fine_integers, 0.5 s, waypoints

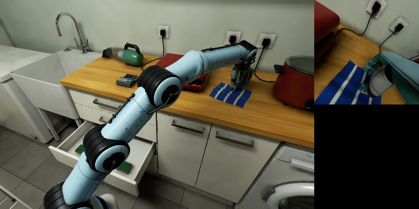R 498 -882 514, 0 0 -100, 51 -86 0, 40, tips 18 27 148, 25 86 149, 5 84 149, -15 84 145, -33 87 130. Camera -63 -197 1000, 73 -29 -62, -38 -92 -2
49835,-88249,51380,30289,8284,-24,3992,1792,2699,14775,2477,8591,14924,469,8351,14890,-1499,8406,14485,-3320,8653,12991

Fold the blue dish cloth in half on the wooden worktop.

49020,-84009,51887,30296,8280,-21,3982,1779,2597,14771,2460,8455,14925,472,8401,14888,-1496,8452,14482,-3316,8706,12989
